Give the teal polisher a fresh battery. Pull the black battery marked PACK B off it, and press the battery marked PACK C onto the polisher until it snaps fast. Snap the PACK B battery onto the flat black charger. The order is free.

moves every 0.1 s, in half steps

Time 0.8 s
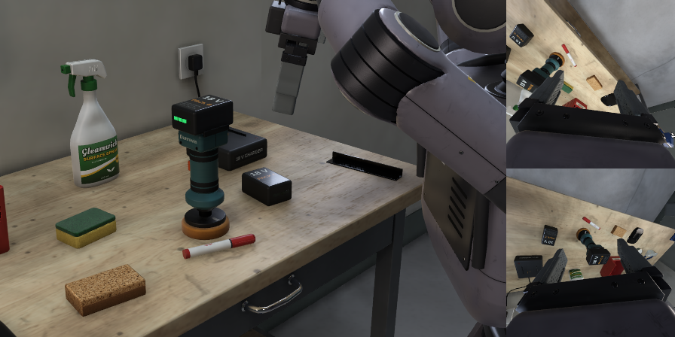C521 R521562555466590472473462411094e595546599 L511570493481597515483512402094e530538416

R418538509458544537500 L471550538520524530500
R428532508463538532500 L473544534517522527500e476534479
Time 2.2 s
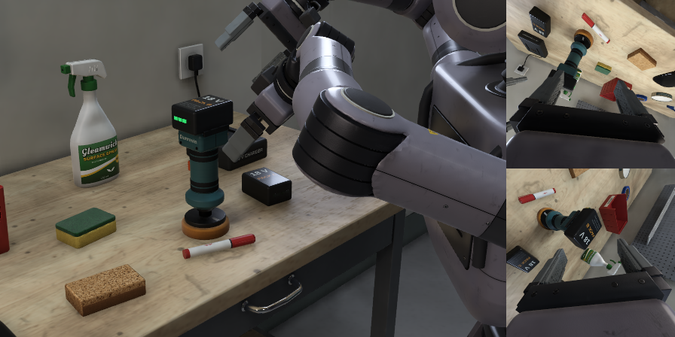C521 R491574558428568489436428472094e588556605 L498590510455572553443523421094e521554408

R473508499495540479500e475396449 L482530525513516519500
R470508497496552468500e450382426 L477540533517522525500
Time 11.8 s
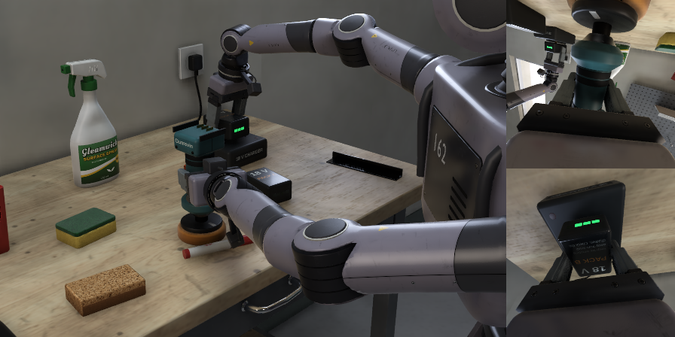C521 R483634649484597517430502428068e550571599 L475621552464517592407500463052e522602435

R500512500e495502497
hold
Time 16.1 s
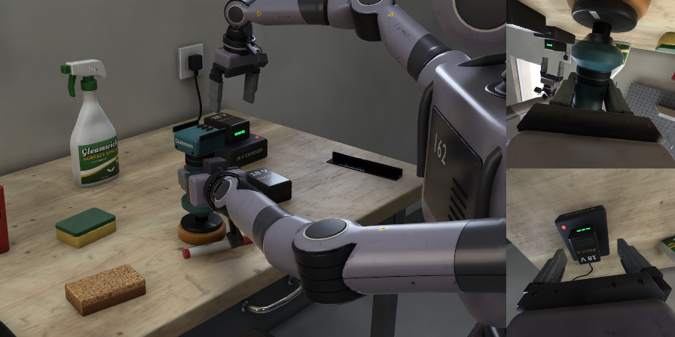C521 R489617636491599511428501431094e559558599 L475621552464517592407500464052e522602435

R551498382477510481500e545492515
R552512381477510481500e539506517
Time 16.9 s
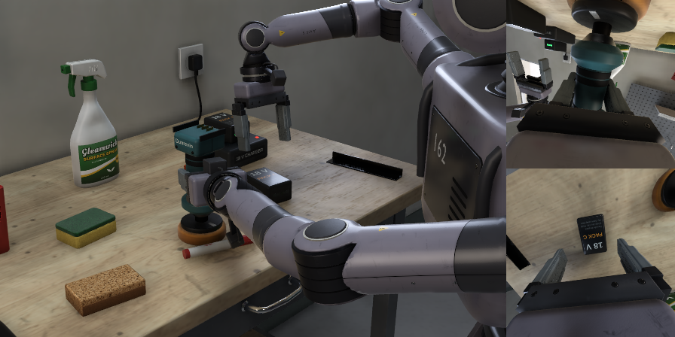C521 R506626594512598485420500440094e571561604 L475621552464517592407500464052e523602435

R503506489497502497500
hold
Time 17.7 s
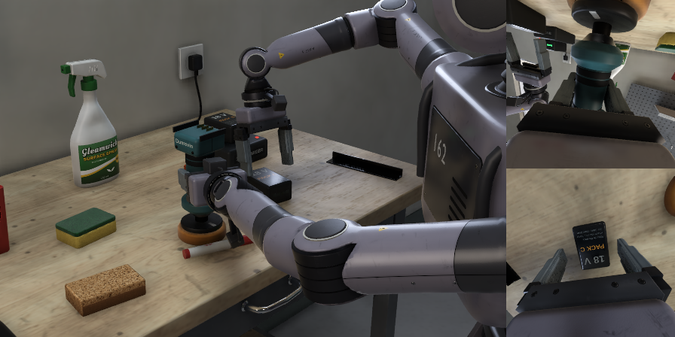C521 R507639592513598483420500441094e569564605 L475621552464517592407500463052e522602435

R501552496500500502500
R501534498
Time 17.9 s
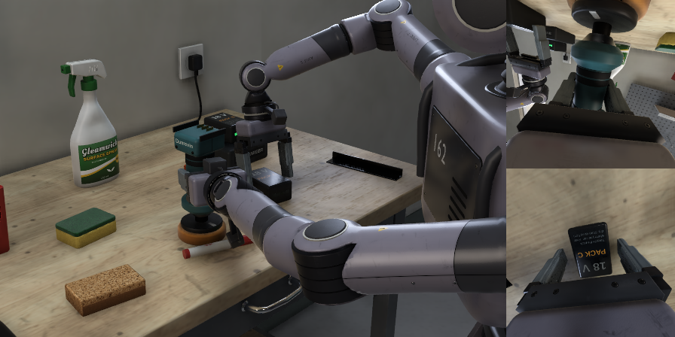C521 R507645591513598483420500440094e567565605 L475621552464517592407500463052e522602435

R502524500
R500514500
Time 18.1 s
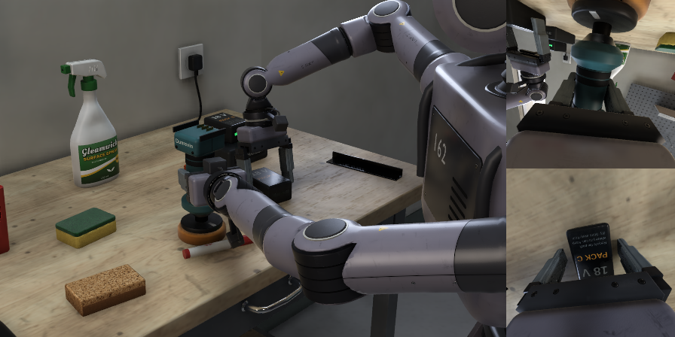C521 R508648591512598483420500440094e567566605 L475621552464517592407500463052e523602435

hold
hold
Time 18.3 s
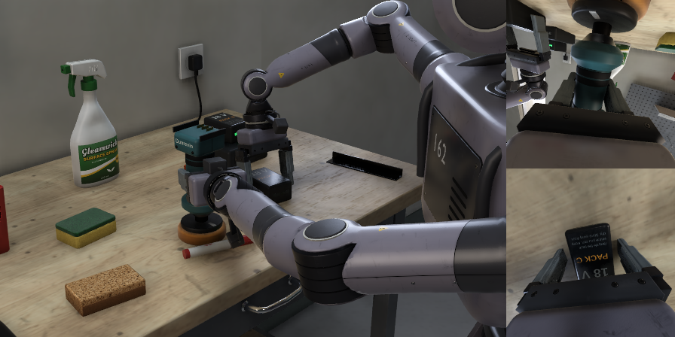C521 R508648591512598483420500440094e567566605 L475621552464517592407500463052e523602435

hold
R500500500500502500460
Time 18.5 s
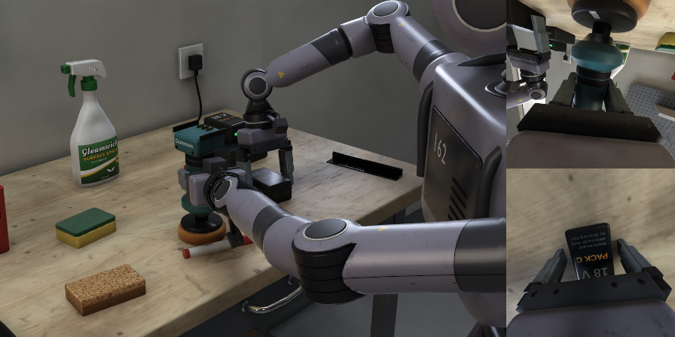C521 R507648591512598483420499440094e567566605 L475621552464517592407500463052e522602435

R500500500500502500460
R500500500500500500460
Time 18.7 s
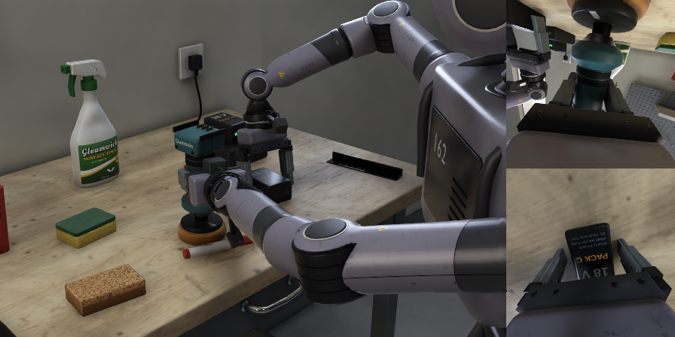C521 R508648591512598483419499441094e567566605 L475621552464517592407500463052e522602435

R498500500500498500460
R500500500500500500490
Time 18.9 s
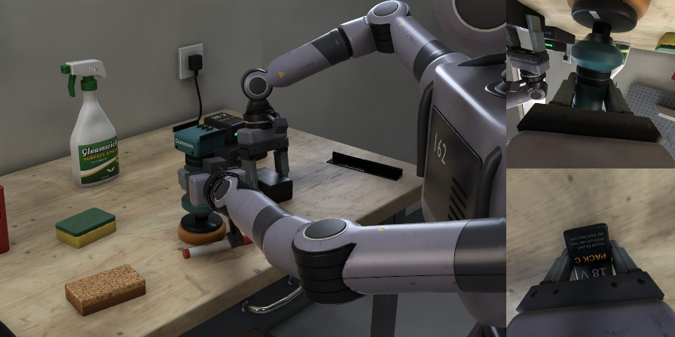C521 R508648591512598483419500441068e567566605 L475621552464517592407500463052e522602435

R498500500500500500490
R500494500500500500490
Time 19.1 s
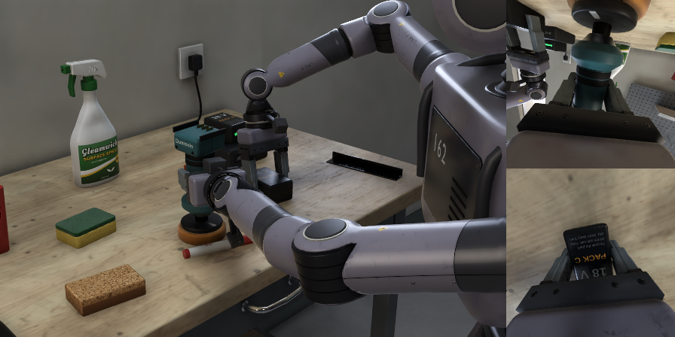C521 R507648591512598483419500441068e567566605 L475621552464517592407500463052e522602435

R500480500
R498454500
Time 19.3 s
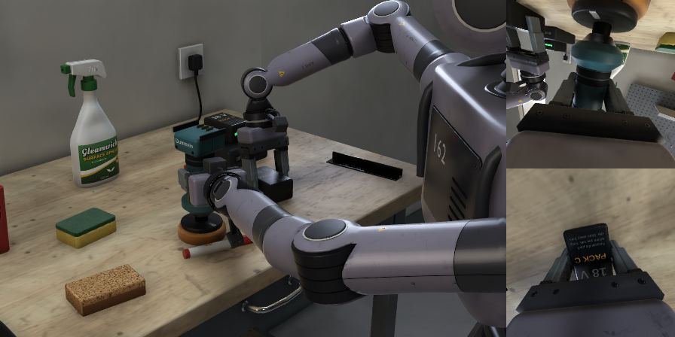C521 R508647591512598483419500441068e568566605 L475621552464517592407500463052e522602435

R498426499
R496402493500514500500
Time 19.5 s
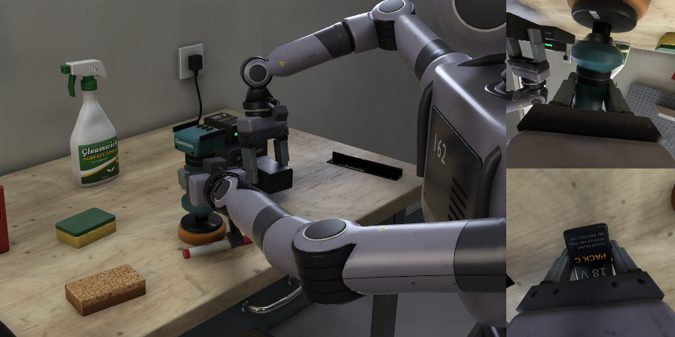C521 R507639591512598483419499441068e569564605 L475621552464517592407500463052e522602435

R490388484500536498500
R483382475500554498500
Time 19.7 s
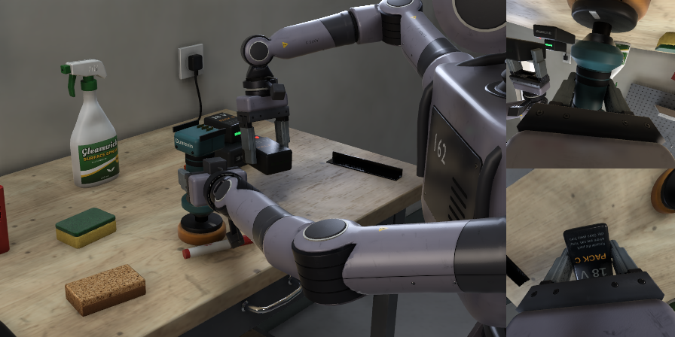C521 R506628589510598482413499451068e572561605 L475621552464517592407500463052e522602435

R480386470500564498500
R479394466500570500500
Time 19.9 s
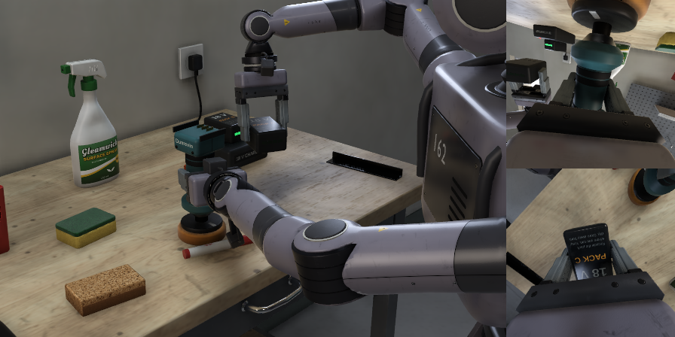C521 R504616586505598480404500473068e573556603 L475621552464517592407500463052e523602435

R476398463500574500500
R473406457500574498500
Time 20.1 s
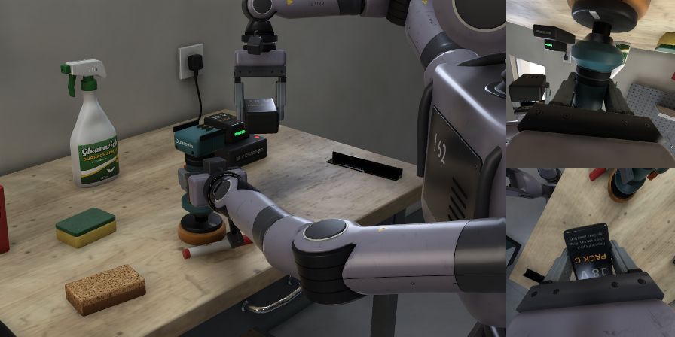C521 R502605582500598479400499500068e574550601 L475621552464517592407500463052e523602435

R467416453500574498500
R460434438500574500500
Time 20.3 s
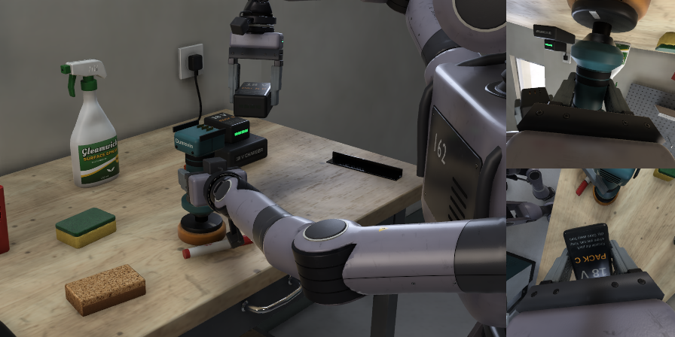C521 R498596577495598480404500527068e573543597 L475621552464517592407500463052e523602435

R452458424500570500500
R452478424500560498500
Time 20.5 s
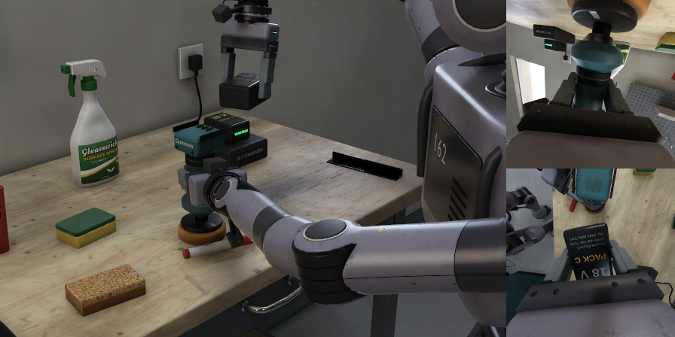C521 R493591569489598483414500551068e570537591 L475621552464517592407500463052e523602435

R459490436498548499500e467470461
R475498459498530500500e477490483
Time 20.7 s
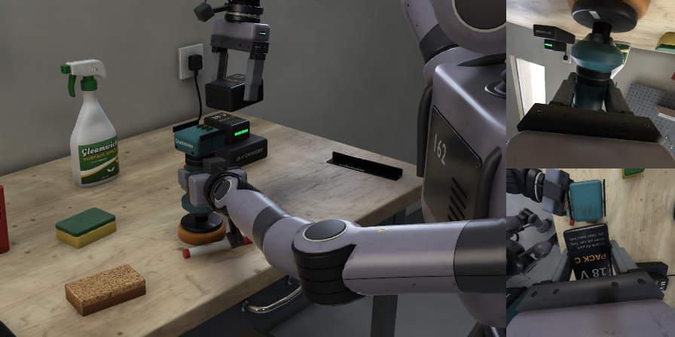C521 R490590564488598484422500563068e566533586 L475621552464517592407500463052e523602435

R489500482e491500496
hold
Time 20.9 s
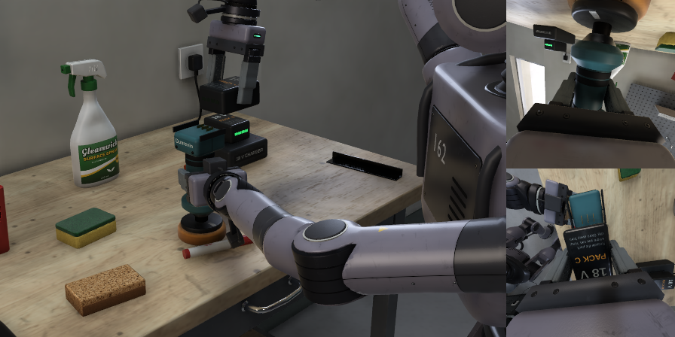C521 R487590560486598485428500569068e565532585 L475621552464517592407500463052e523602435

R499498502500500500500
hold
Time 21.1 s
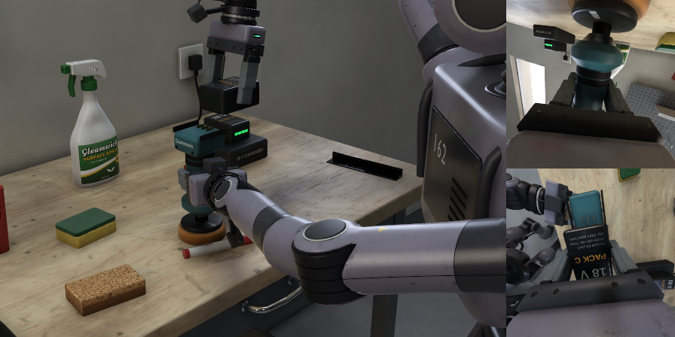C521 R487590560486598485428500569068e565533585 L475621552464517592407500463052e523602435

R500500500
R494500493
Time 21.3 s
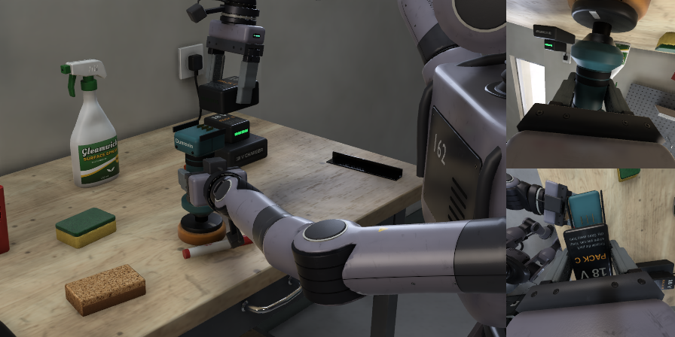C521 R487590560486598485428500570068e565533585 L475621552464517592407500463052e523602435

R479502481500500502500e476506496
R464502466e459512494
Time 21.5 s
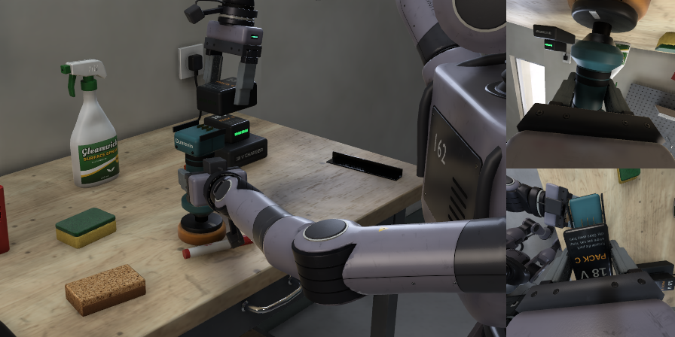C521 R485590558485598485428500569068e563533585 L475621552464517592407500463052e523602435

R456504456500502502500e448516489
R453508454e446516483
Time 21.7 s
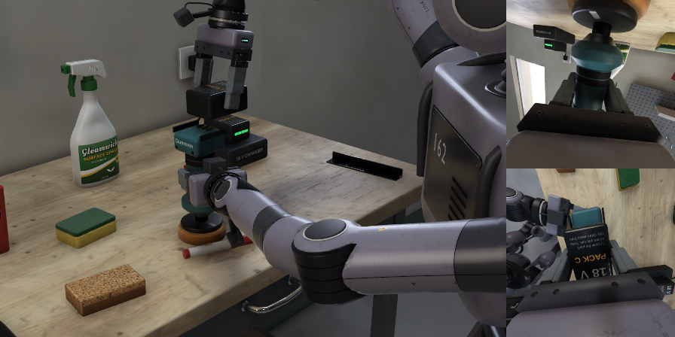C521 R481590554485598486428499570068e557534584 L475621552464517592407500463052e523602435

R458512457500500502500e452518483
R470514471500500502500e465518490
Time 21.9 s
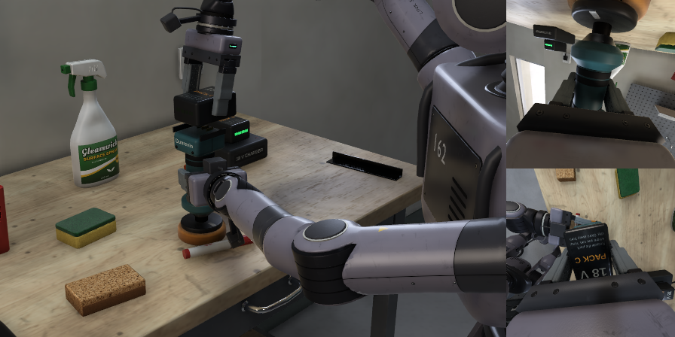C521 R477592550485598486429499570068e552536582 L475621552464517592407500463052e523602435

R486516487e482516502
R497518497500500502500e494512508
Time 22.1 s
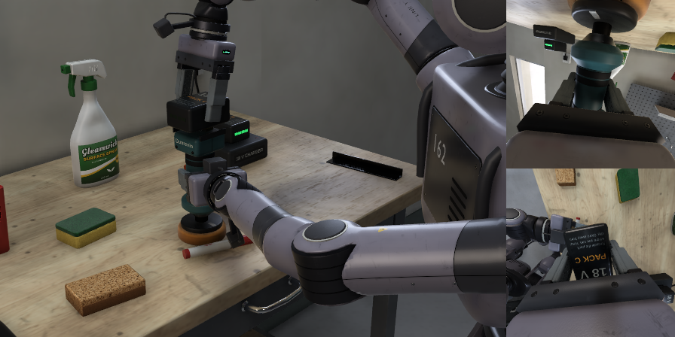C521 R474593547484598486429498570068e550538581 L475621552464517592407500463052e523602435

R500518502
R500512500
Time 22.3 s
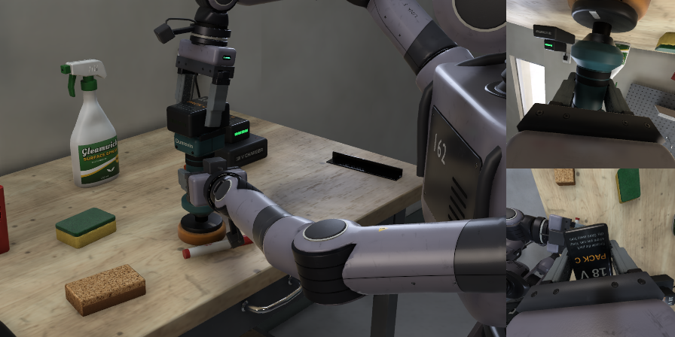C521 R474596547483598487429497570068e549539582 L475621552464517592407500463052e523602435

hold
hold
R500508500
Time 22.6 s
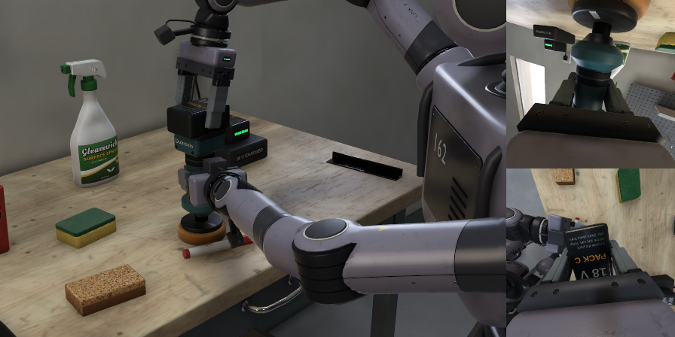C521 R474596547483598487429497570068e549539582 L475621552464517592407500463052e523602435

R500514500
R500518500
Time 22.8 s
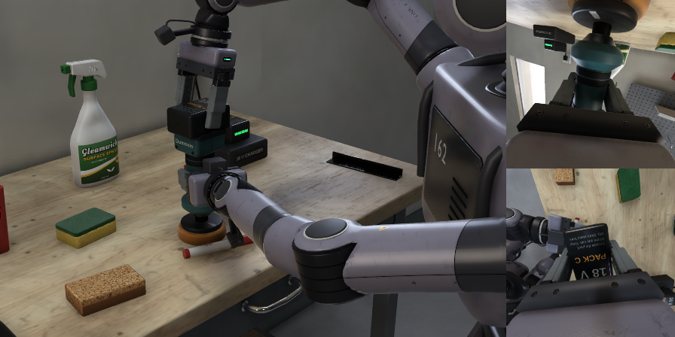C521 R474596547483598487429497570068e549539582 L475621552464517592407500463052e523602435

R500522500
hold
hold
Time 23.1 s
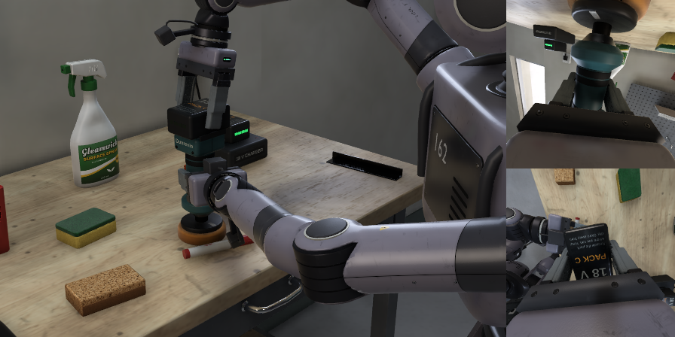C521 R474596547483598486429498570068e549539582 L475621552464517592407500463052e523602435

R498514500
R498506500
R500498500
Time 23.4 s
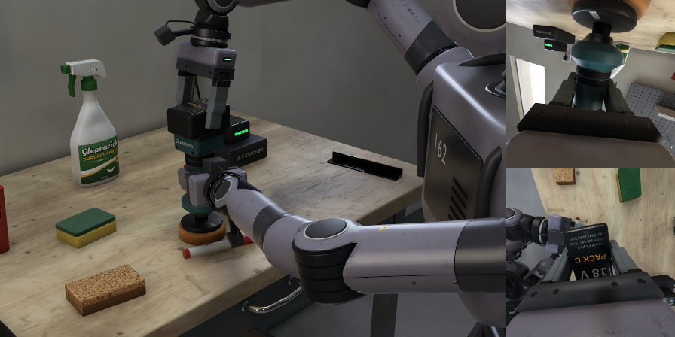C521 R474596547484598486429498570068e549539582 L475621552464517592407500463052e523602435

R500492500
R500490500
hold
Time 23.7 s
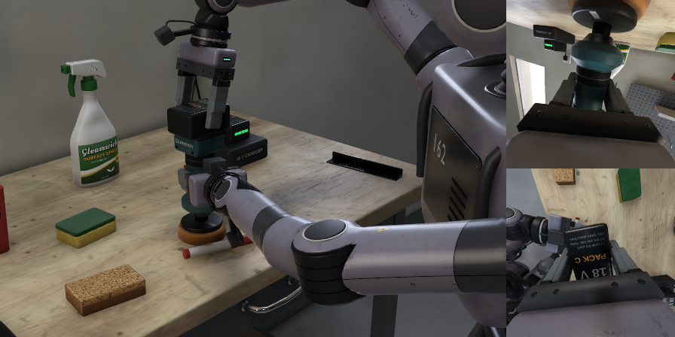C521 R474596547484598486429498570068e550539582 L475621552464517592407500463052e522602435

hold
R500498500500500500500 L500500500
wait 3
R502500500500500500526 L500500500500500500540
L500500500500500500540
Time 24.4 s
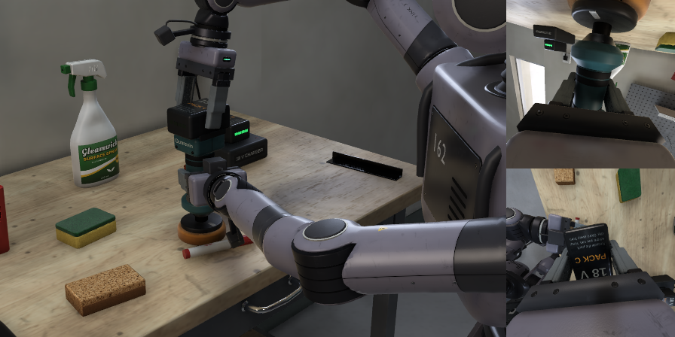C521 R474596547484598486429498570068e550539582 L475621552464517592407500463052e523602435

L500500500500500500540
L500500500500500500540
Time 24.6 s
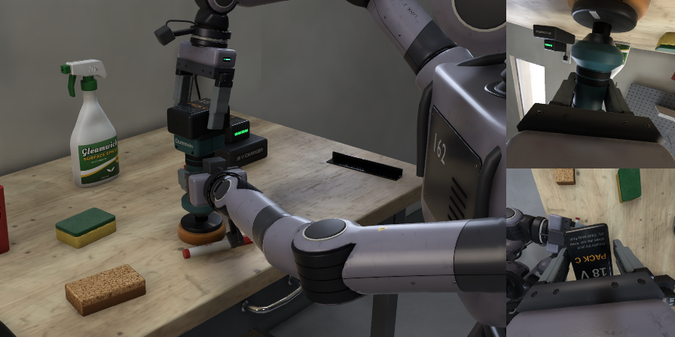C521 R474596547484598486429498570094e550539582 L475621552464517592407500463052e522602435

L500500500500500500540
L500500500500500500521
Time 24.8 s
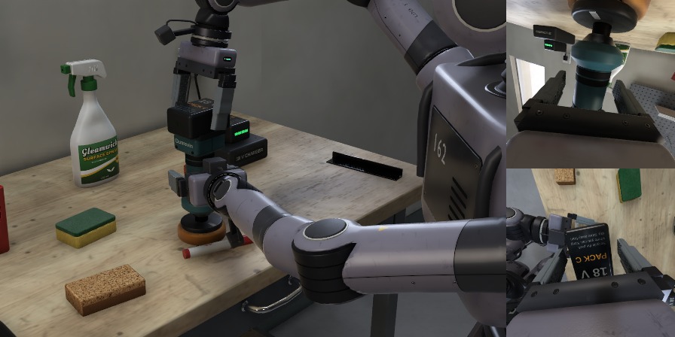C521 R474596547484598486429498570094e550539582 L475621552464517592407500463092e523602435

hold
hold
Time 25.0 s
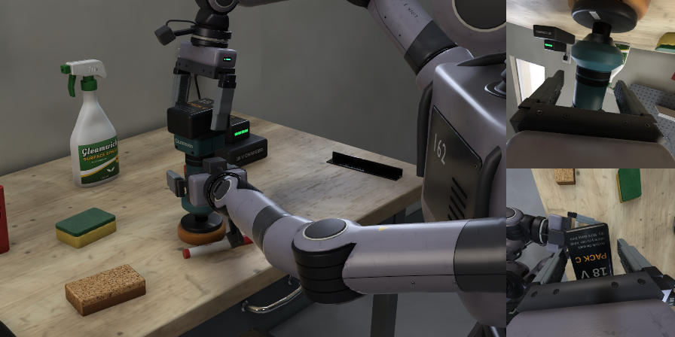C521 R474596547484598486429498570094e550539582 L475621552464517592407500463094e523602435

R500492500 L502498493
R500470502 L509496477
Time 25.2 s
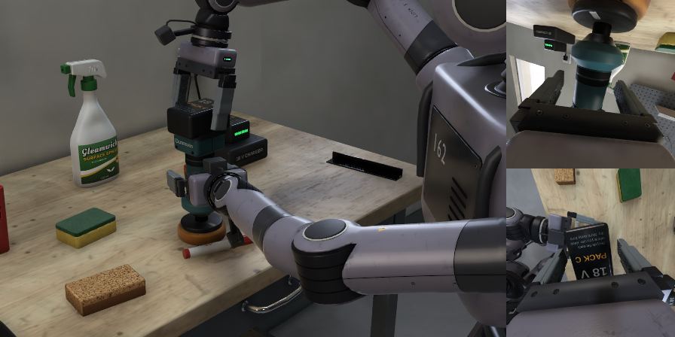C521 R474596547484598486429498570094e550539582 L475621551464517592407500463094e522602434

R503446503 L516492457
R505428503 L526484438
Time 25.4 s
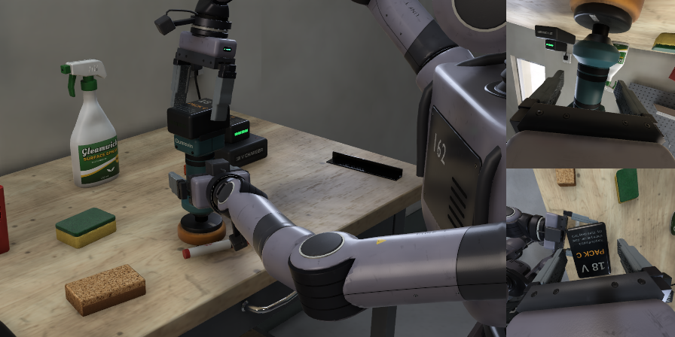C521 R475590548484598486429498570094e551537582 L477620547464517592407500463094e521605428

R505420505e502490493 L529478429
R505418505e500494494 L531476426
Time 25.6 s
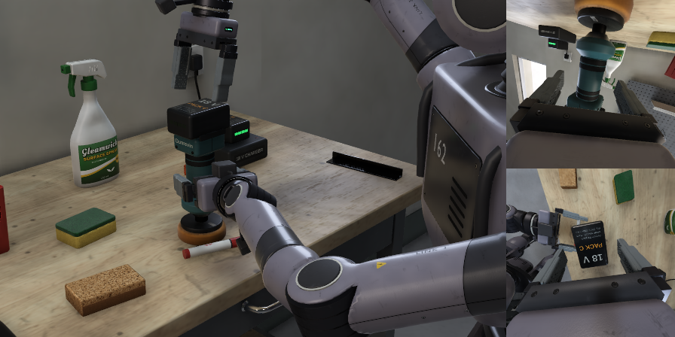C521 R475582548483598486429498570094e551536581 L480618539464517592407500463094e520608419

R506426507e499490488 L530480431
R505438503 L525484442
